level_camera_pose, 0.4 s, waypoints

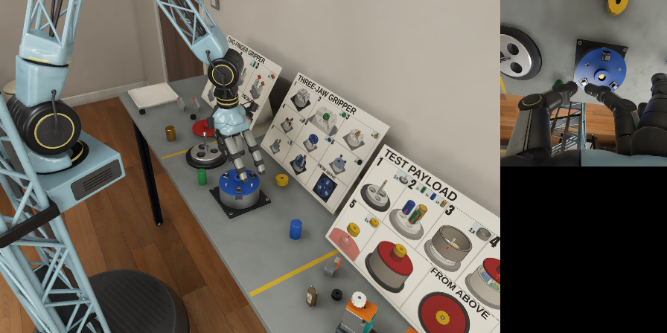R -57 649 899, 1 100 1, 57 0 -82, 11, tips 0 -23 173, 30 118 162, 0 11 173, -30 118 162. Camera 784, 0 61 79, 100 0 0
R486662475501600501557500418011t500500500i500500500m500500500r500500500

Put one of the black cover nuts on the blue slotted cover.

R463658504500600500580500440036t500492503i500507495m500517506r500506494
